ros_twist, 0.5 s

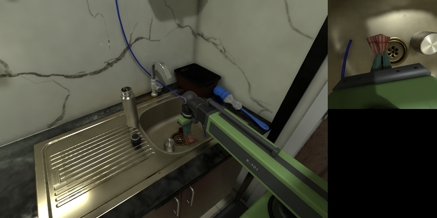R 618 -32 725, 0 0 -100, 0 100 0, 7. Camera 104 435 1479, 66 -41 -63, -54 -84 -3

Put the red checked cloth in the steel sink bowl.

twist: {linear: {x: 0.000, y: 0.000, z: 0.000}, angular: {x: 0.00, y: 0.00, z: 0.00}}
gripper: {position: 0.059}
